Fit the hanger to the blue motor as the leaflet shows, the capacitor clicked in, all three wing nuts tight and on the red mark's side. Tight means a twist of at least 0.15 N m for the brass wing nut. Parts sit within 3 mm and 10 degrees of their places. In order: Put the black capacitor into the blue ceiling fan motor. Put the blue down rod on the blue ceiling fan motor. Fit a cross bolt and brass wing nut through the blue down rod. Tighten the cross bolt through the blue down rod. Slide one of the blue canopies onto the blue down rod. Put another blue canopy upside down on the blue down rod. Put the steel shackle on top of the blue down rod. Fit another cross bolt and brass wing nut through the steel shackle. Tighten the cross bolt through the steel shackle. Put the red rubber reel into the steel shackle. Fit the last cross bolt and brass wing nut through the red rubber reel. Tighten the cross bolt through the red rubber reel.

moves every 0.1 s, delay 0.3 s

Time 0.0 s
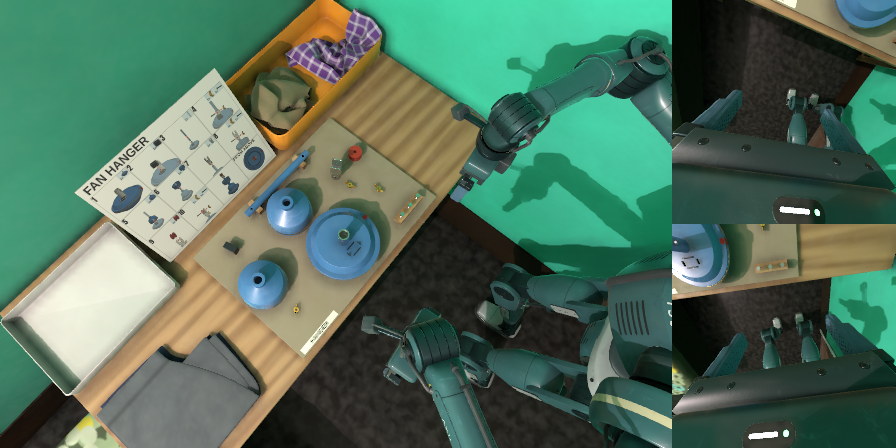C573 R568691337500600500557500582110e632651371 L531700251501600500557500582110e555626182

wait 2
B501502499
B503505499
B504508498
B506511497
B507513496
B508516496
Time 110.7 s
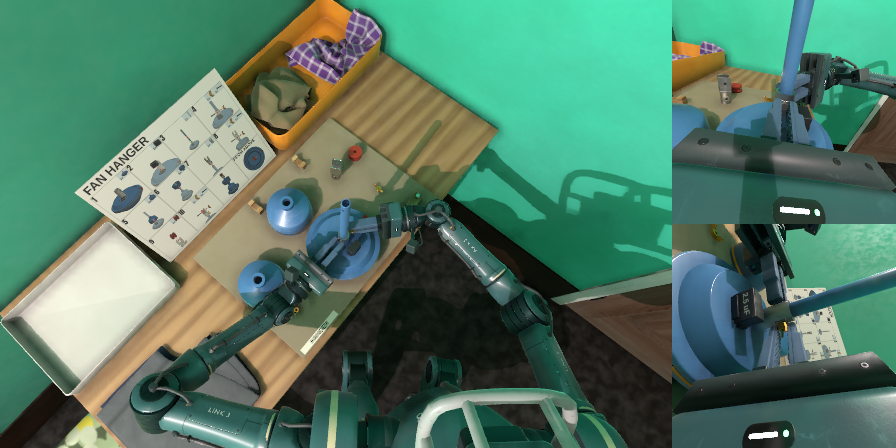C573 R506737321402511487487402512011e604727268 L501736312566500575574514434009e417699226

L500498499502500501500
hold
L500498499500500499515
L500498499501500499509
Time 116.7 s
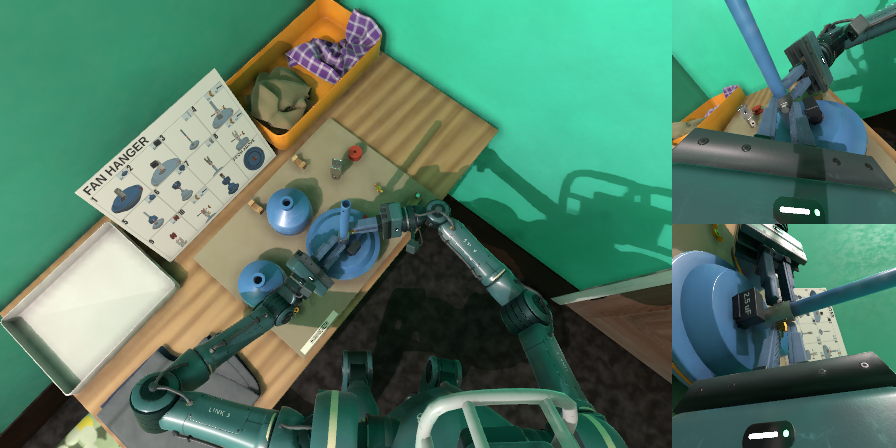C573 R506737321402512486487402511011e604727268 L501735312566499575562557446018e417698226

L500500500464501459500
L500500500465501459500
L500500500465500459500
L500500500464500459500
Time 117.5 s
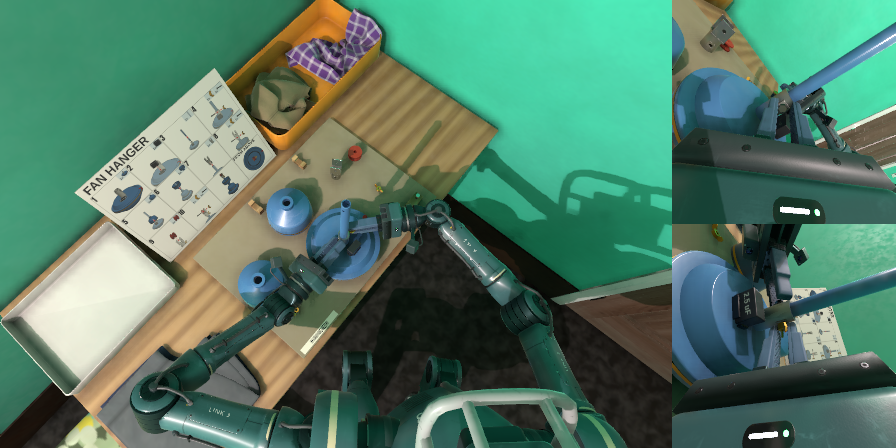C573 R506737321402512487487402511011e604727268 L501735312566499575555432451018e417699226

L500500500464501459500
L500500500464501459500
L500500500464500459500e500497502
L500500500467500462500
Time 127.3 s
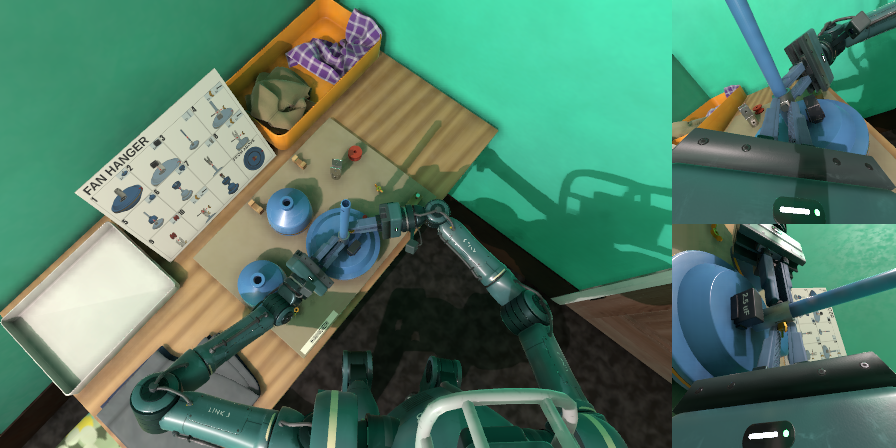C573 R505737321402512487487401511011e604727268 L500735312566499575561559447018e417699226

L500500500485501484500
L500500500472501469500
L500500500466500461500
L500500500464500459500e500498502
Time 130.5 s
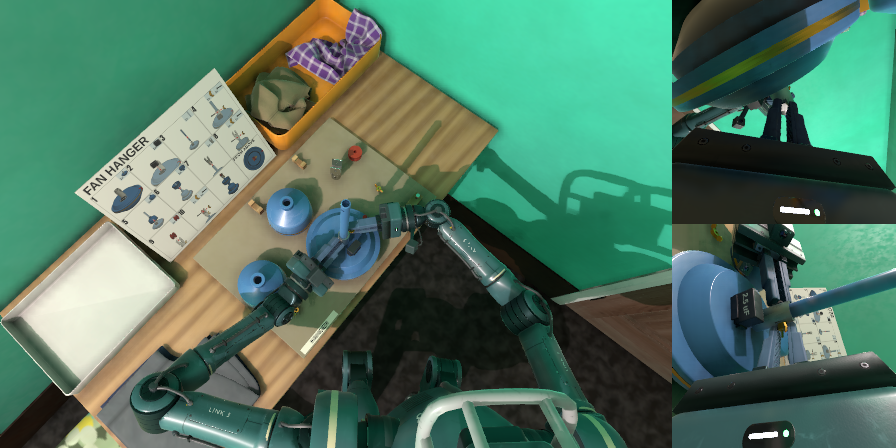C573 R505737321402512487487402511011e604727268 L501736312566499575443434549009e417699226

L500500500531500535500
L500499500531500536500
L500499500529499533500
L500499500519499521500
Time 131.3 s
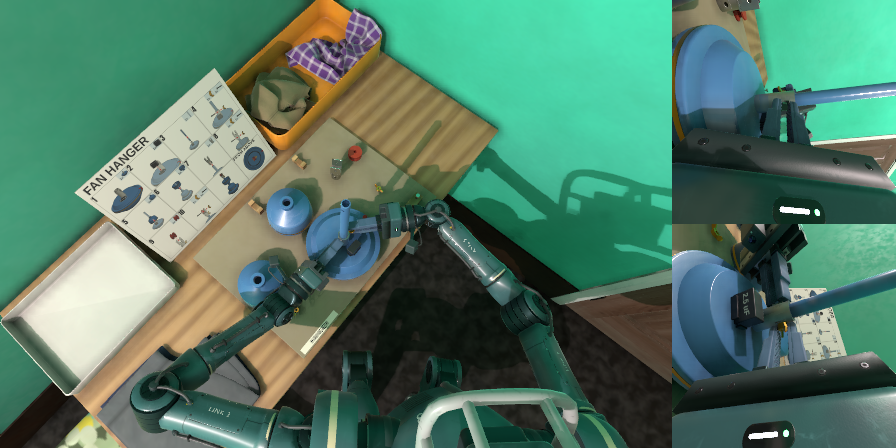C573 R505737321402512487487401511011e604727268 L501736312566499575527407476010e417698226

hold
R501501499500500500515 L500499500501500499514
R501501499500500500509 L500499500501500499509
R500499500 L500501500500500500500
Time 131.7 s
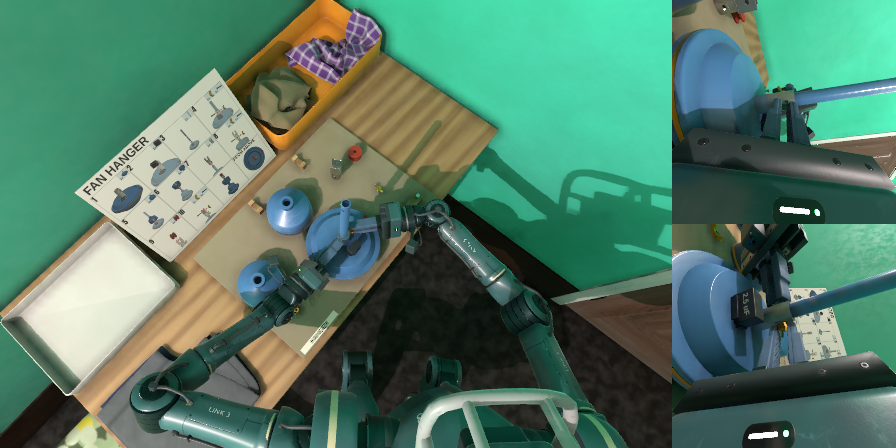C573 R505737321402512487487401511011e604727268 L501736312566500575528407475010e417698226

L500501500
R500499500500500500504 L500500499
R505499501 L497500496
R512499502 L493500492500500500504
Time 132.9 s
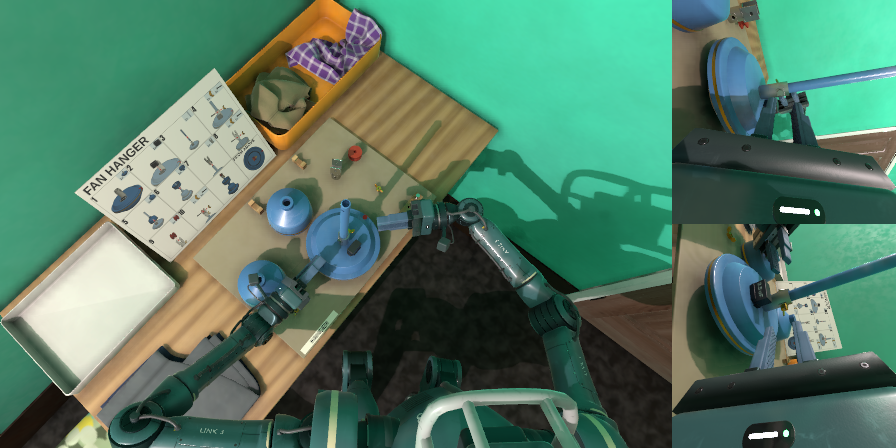C573 R527734323401514492485402511028e620728266 L488733300566499575528407475023e414688214

R555491498501508495500 L483463510
R555491497501509494507 L487470509
R555490496502509494500 L491479506
R553490496502508495500 L494487504
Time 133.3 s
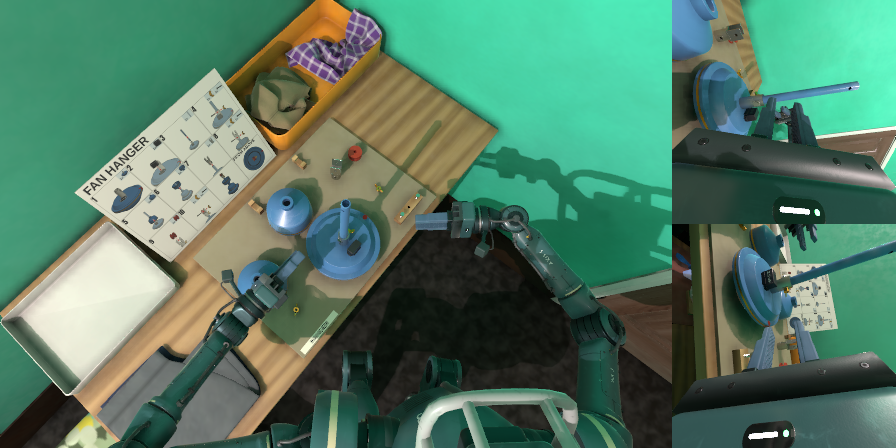C573 R550731323403522505478403510028e641725259 L478717301567500575528407475023e416678202

R548491496501507496500 L497493502
R540493496501506496500 L499497501
R528495497501504497500 L499499500
R518497499501503498500
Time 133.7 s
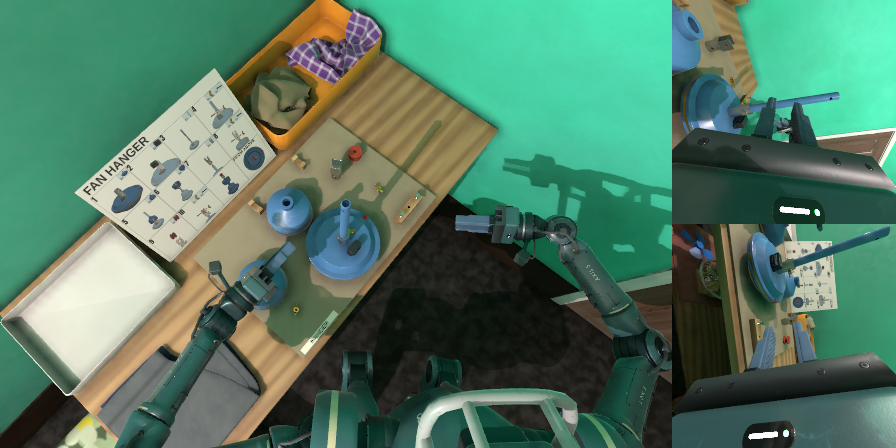C573 R573727321406530518472405512025e659720248 L474709303567500575528407474023e417674199

R510499500
R505499500
hold
hold
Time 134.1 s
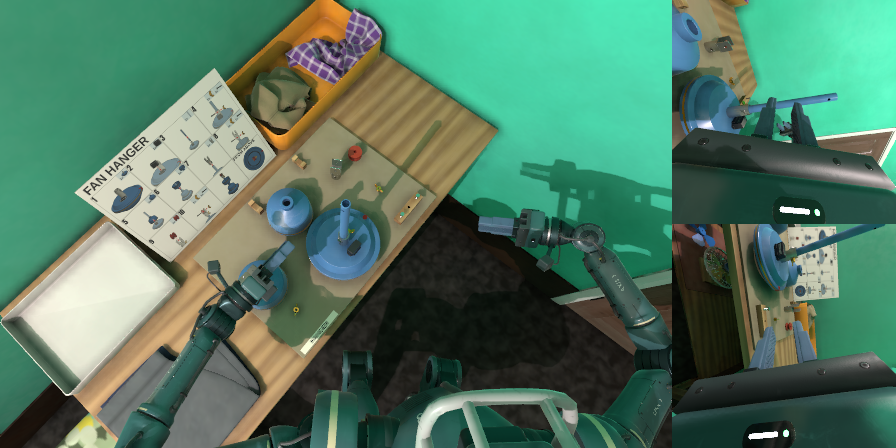C573 R584724320409533524469406512025e667716241 L474708303567500575528407474023e417673199

hold
B500500502
B502500509
B504500518
B506500528
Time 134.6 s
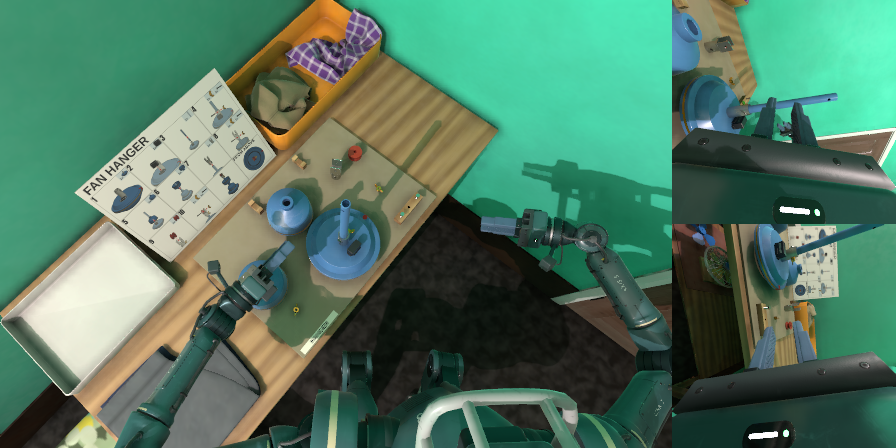C573 R584724320409533524469406512025e667716240 L474708303567499575528407474023e417673199

B508500538
B510501547
B512501555
B513501562
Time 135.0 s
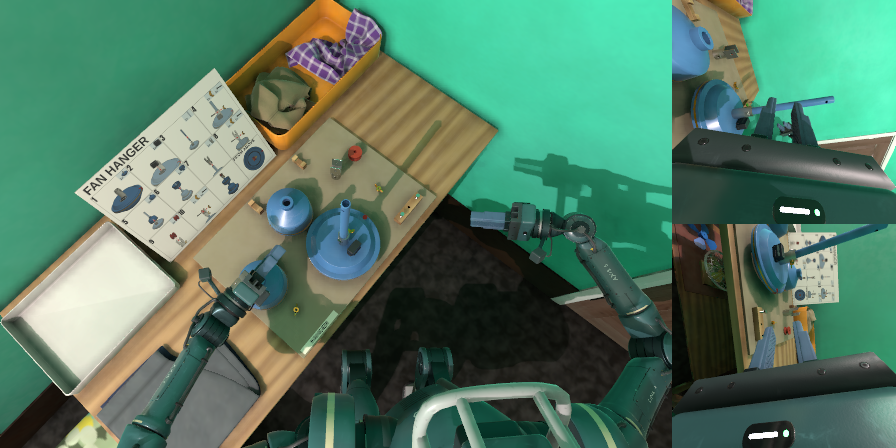C573 R577724324407533518468406510025e665716247 L468708300562499578529407476023e417673194

B514501568
B516501574
B517501577
B517502581
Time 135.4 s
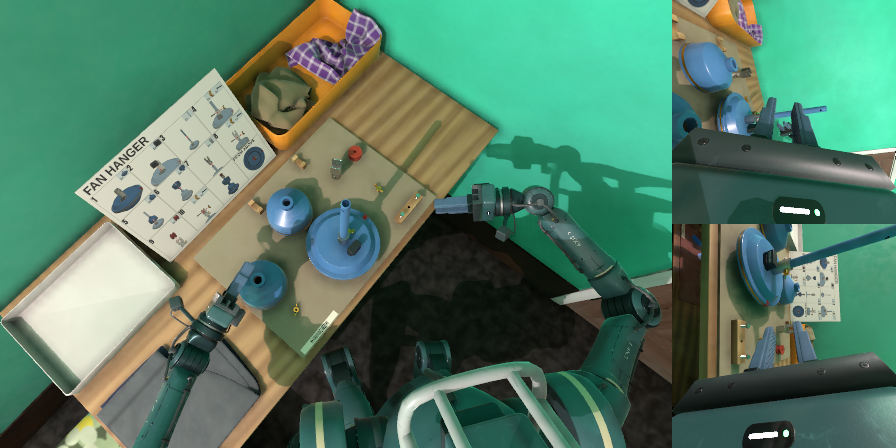C573 R554724332406533503467406505025e655716269 L451708290548499588533407481023e418673178

B517502582
B518502585
B518501584
B518501583
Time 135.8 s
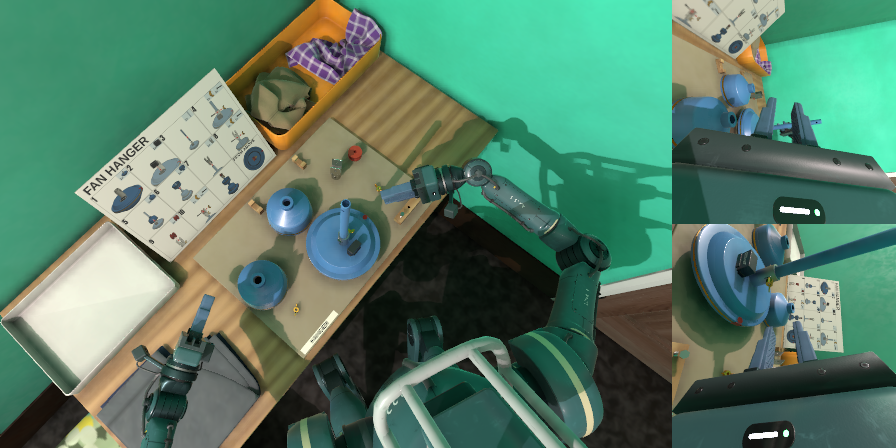C573 R522724337408533481467406497025e635716298 L431708273527500596536407489023e424673157

B517501579
B516502576
B515502572
B514501566
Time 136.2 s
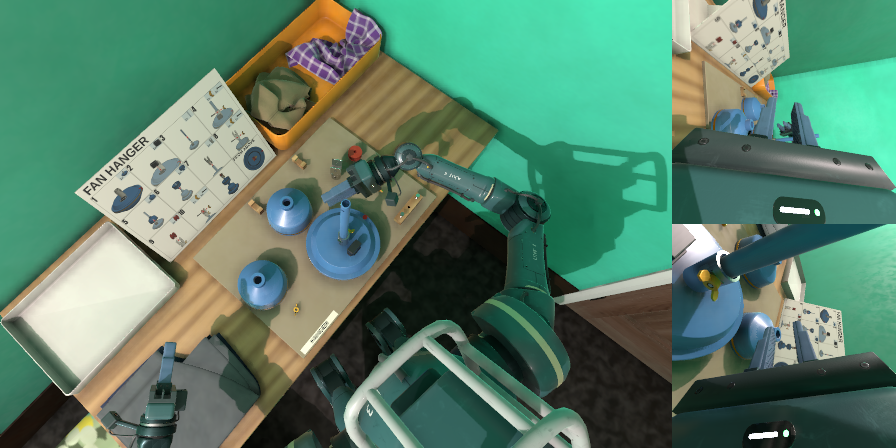C573 R488724334415533459469406489025e606716323 L414708250503499600538407498023e436673135

B512500558
B510500550
B509501542
B507501533
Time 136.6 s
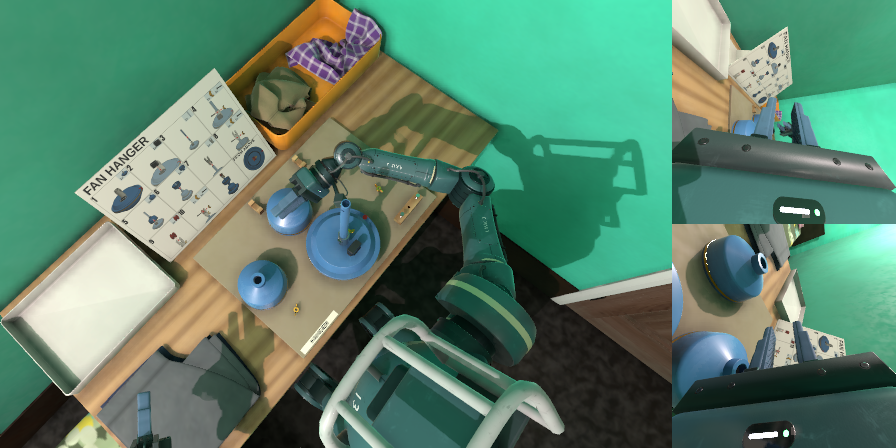C573 R460724325425533443471406483025e577716339 L405708227483499598537407506023e450673119

B505500523
B503500513
hold
hold
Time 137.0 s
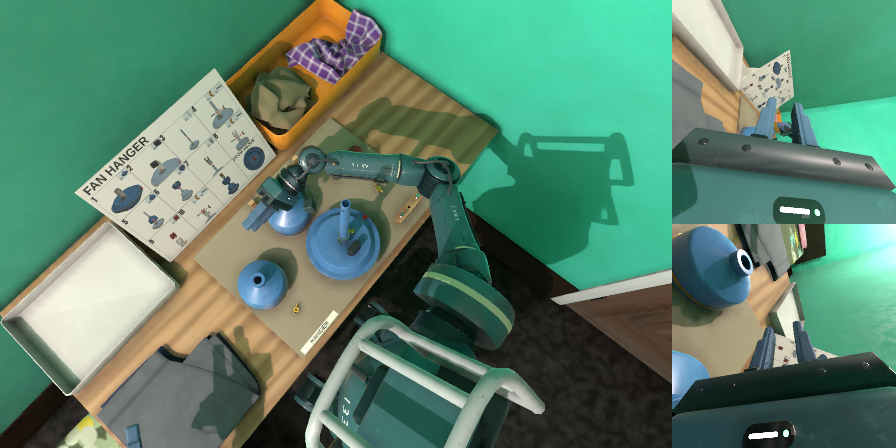C573 R445724317432533435473406480025e558716345 L402708214471500596536407510023e460673111

hold
hold
hold
R502497503502499502500
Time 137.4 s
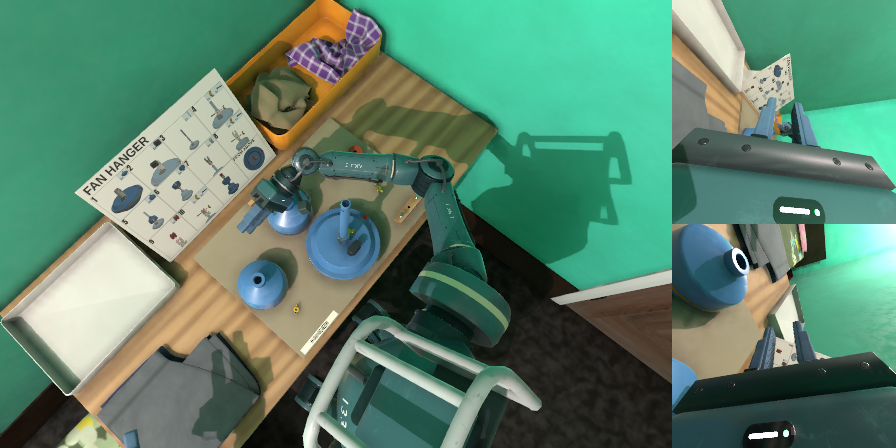C573 R444724316433533434474406480025e555716346 L402708213470499595536407511023e462673110

R505493506504497504500
R510486511507494506500
R514481515510492509504
R517478518512491511500
R518478518512490511506
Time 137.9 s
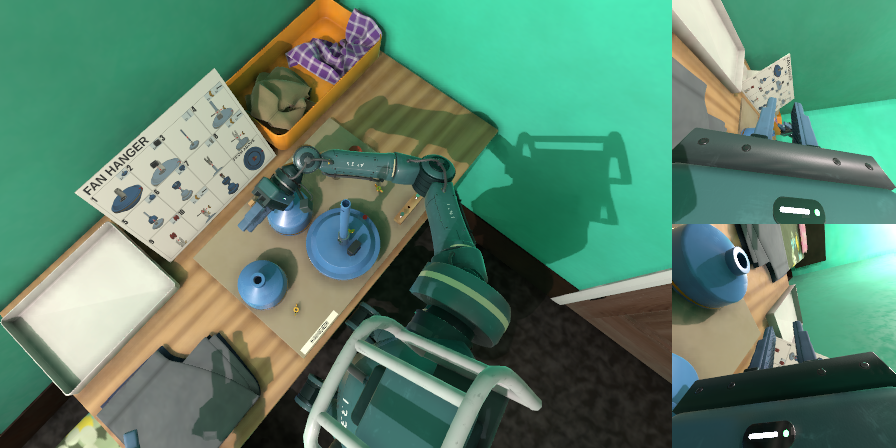C573 R445723317433533433477406477025e555715346 L402708213470499595536407511023e462673110

R519476520513490512500
R519477518512490512505
R519478517512489512500
R521478516512489512505
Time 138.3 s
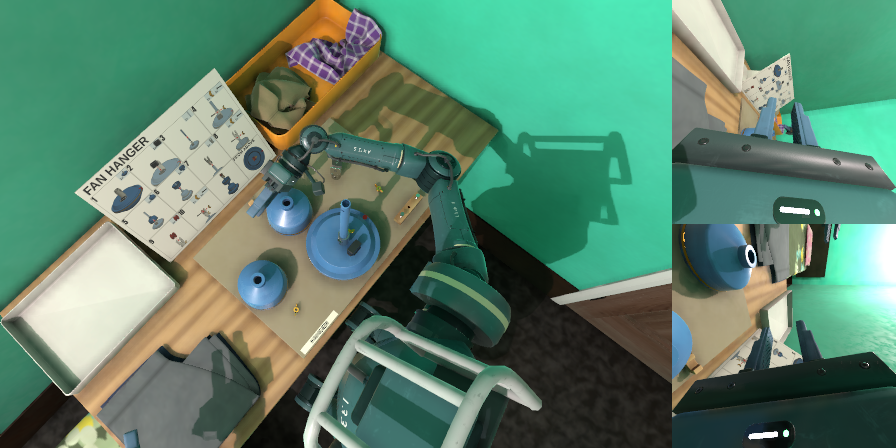C573 R451714324437535431494409460035e557712347 L402708213470499595536407511023e462673110

R523480513511489513500
R523485507511490512506
R518498495511489512500
R510510483511489513505
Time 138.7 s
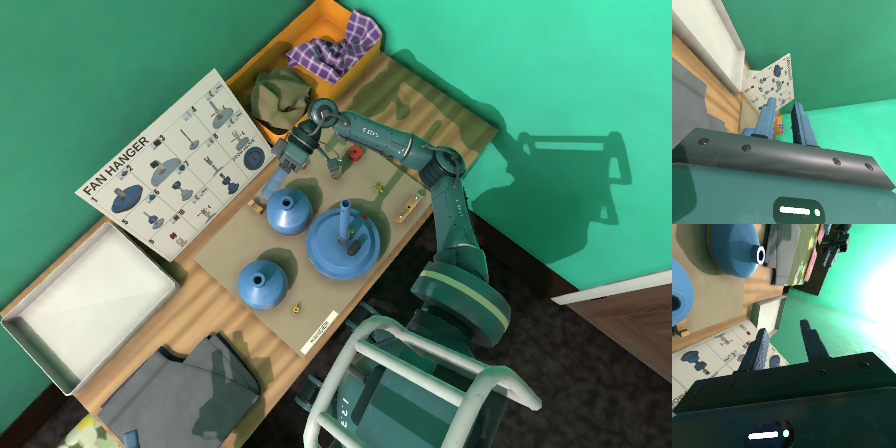C573 R460705332442537428517418445045e559708348 L402708213470499595536407511023e462673110

R501520476510489513500
R496522475510489513505
R492523475509489513500
R491524475509489513500
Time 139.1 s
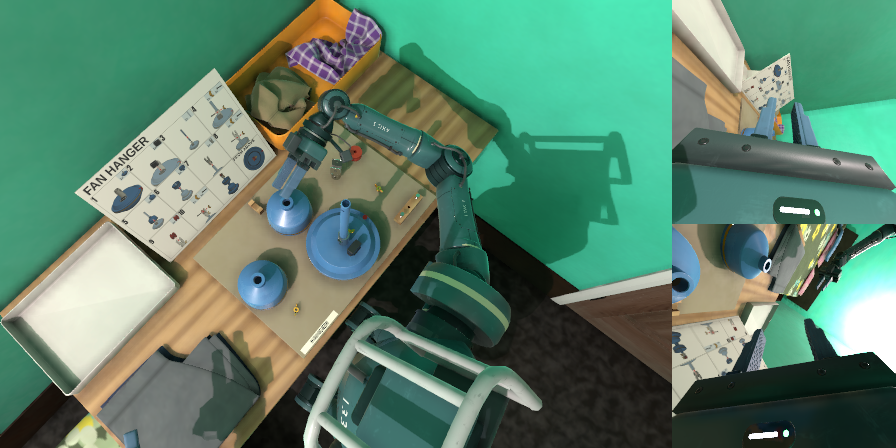C573 R467703330446538425540433437056e563708348 L402708213470499595536407511023e462673110

R490524475510489513500
R490523476510489514500
R489523476509489514500
R488524477508489514504
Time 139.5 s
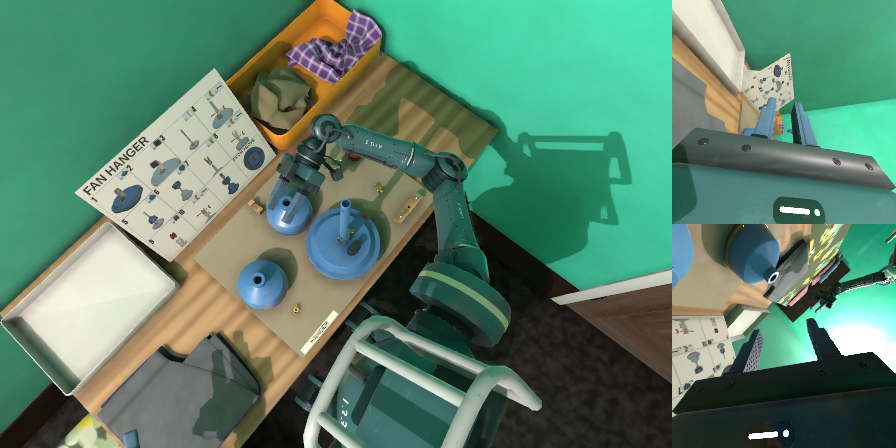C573 R464713320451539422561452437061e561714347 L402708213470499595536407511023e462673110

R488524477508489514500
R488524477508489513497
R490520479507490512500
R491516483506492510500
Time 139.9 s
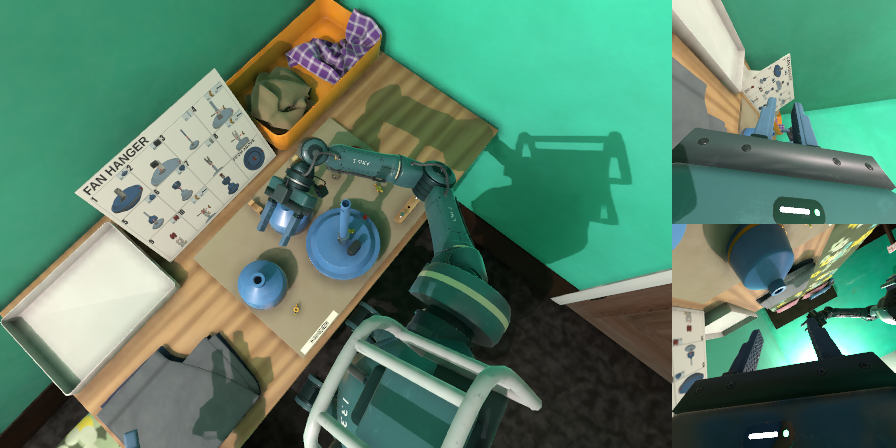C573 R460722310456541420579474444065e555721344 L402708213470500595536407511023e462673110

R493512489504495507500
R496508493503497505500
R498505496
R499502498501499501500
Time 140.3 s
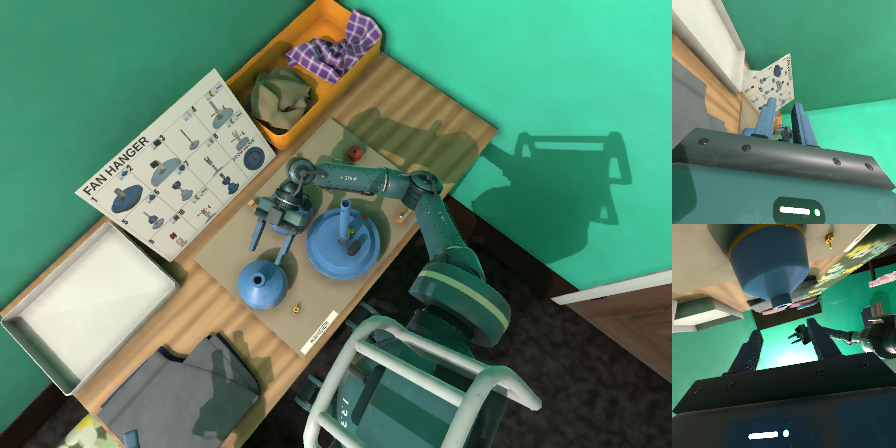C573 R456730302460541418588493454062e549726341 L402708213470500595536407511023e462673110

hold
hold
hold
hold
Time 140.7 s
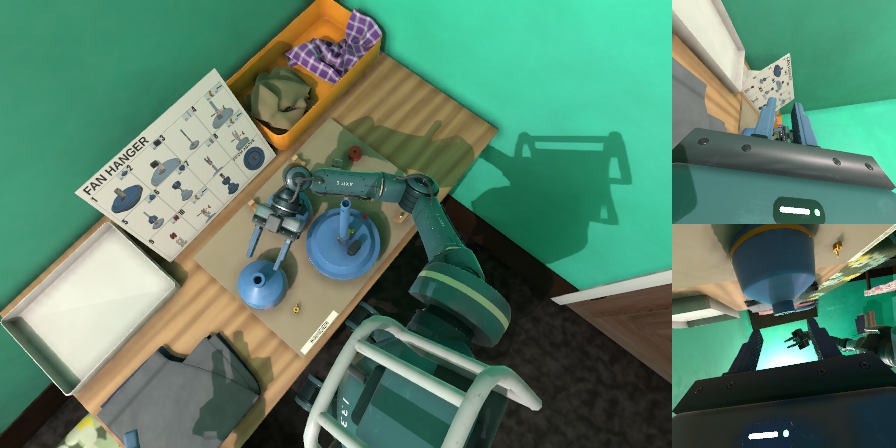C573 R454734299462542418591500458062e548728340 L402708213470499595536407511023e462673110

hold
R499502498
R498505494
R497510489
R496513486
R494513484
R493512483
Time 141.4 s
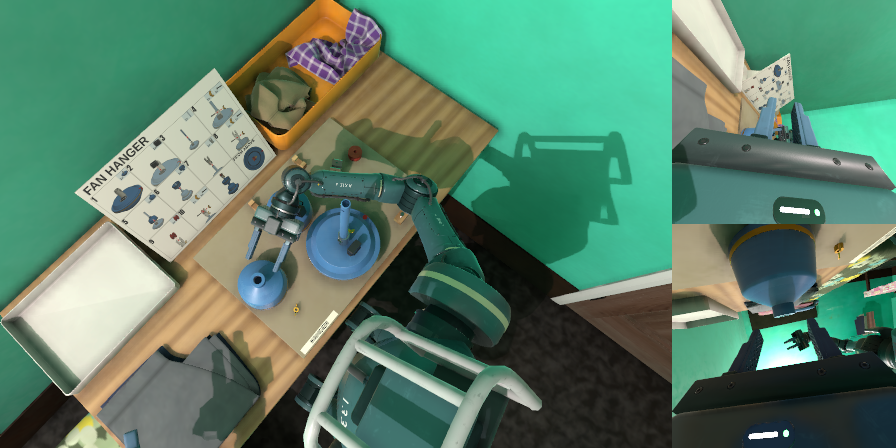C573 R453735297462542418591500458062e548728340 L402708213470499595536407511023e462673110

R494509485
R495506488
R497504492
R498502496
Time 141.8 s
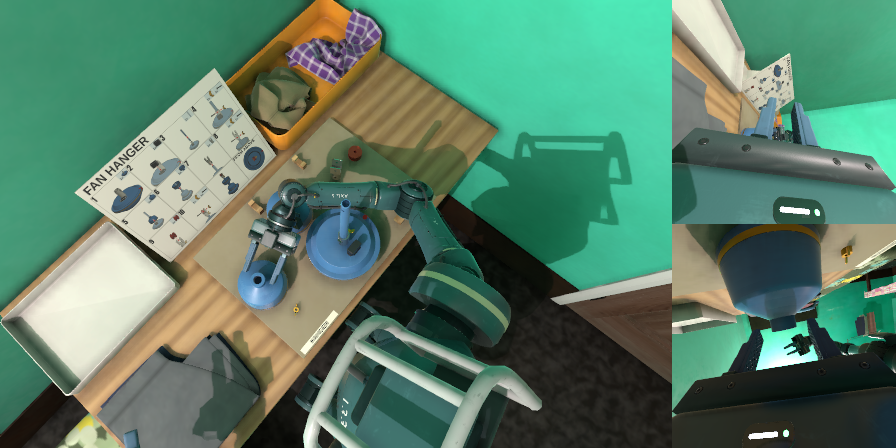C573 R451740290462542418591500458062e546731338 L402708213470499595536407511023e462673110

hold
hold
R500500500499500500460
R500500500499500500460
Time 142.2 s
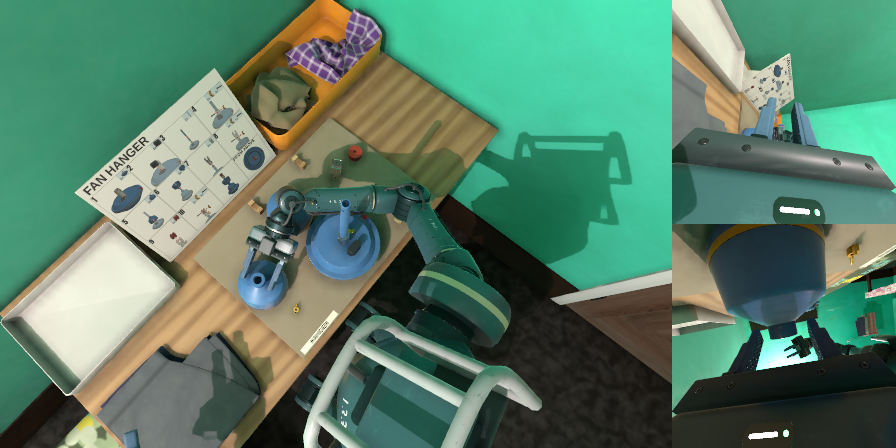C573 R450742288462542418591500458062e544732336 L402708213470499595536407511023e462673110

R500500500500500500460
R500500500500500500460
R500500500500500500460
hold
hold
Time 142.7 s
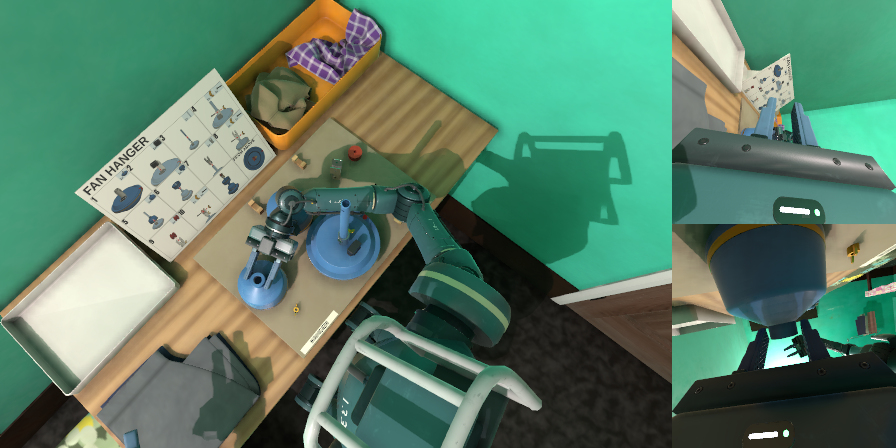C573 R450742288462542418591500458041e544732336 L402708213470499595536407511023e462673110

hold
R500497500
R500492500
R499483503
R497475507500501500500
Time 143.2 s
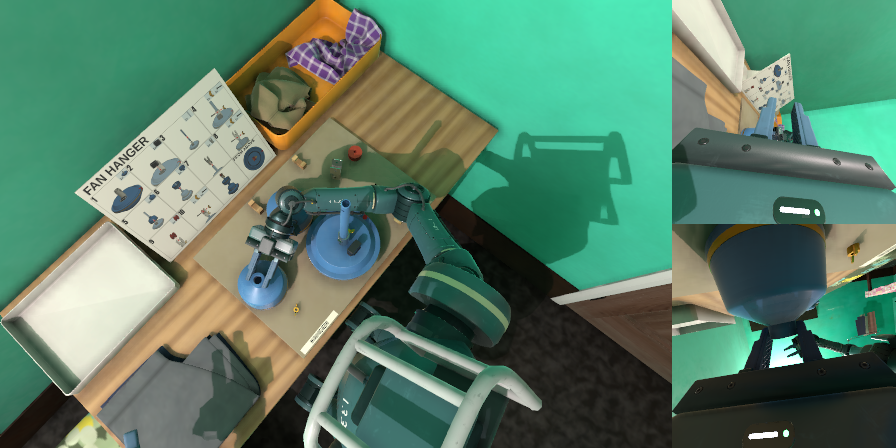C573 R450742288462542418591500458034e544732336 L402708213470499595536407511023e462673110

R495465515500503500500
R494456522500504500500
R498451525500504500500
R504451523500504500500
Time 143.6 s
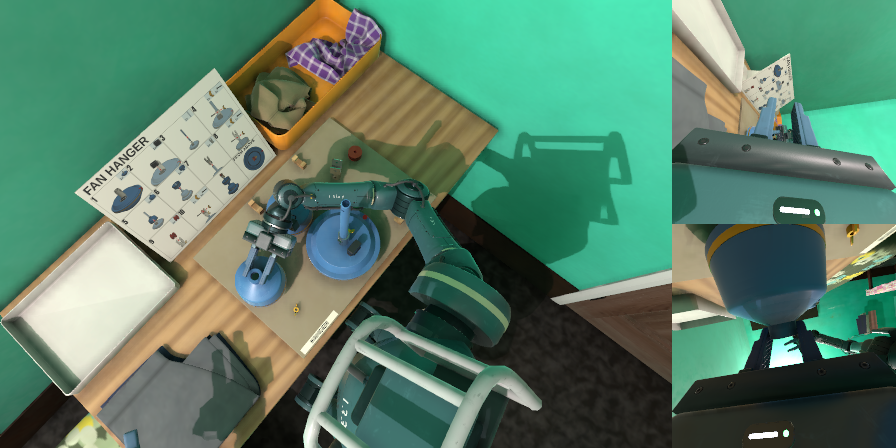C573 R449734290461542418590500457034e543730338 L402708213470499595536407511023e462673110

R509451521500505500500
R512450519500505500500
R515450518500504500500
R517451516500504500500e510474510
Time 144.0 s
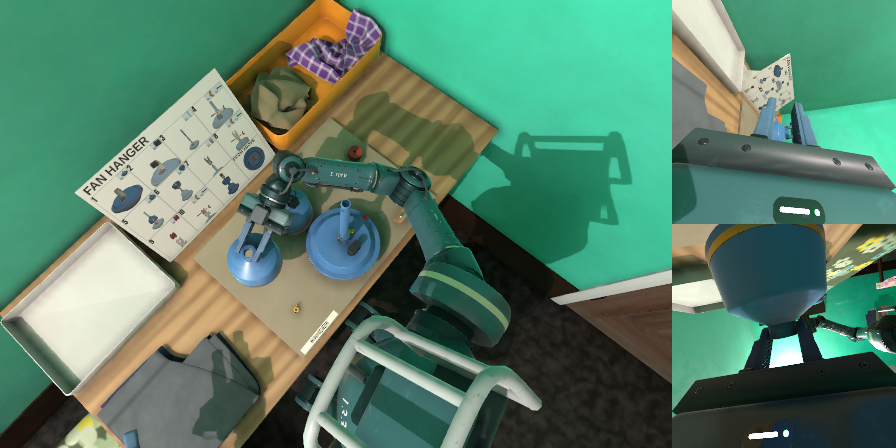C573 R448716299456542421588500452034e542721342 L402708213470499595536407511023e462673110

R519452516500504500500
R521452515500505500500
R523453514500505500500
R525454512500504500500
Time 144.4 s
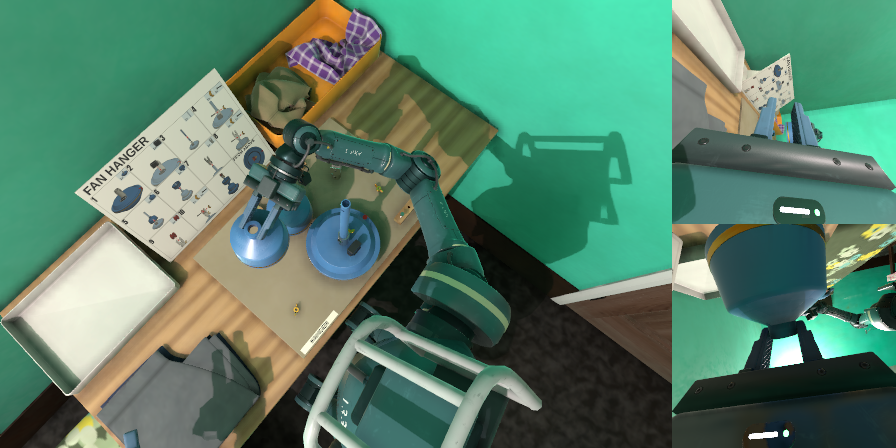C573 R455693307450543424584500445034e545711346 L402708213470499595536407511023e462673110

R528455512500504501500
R530456511500504501500
R533458510500504500500
R536460508500504500500
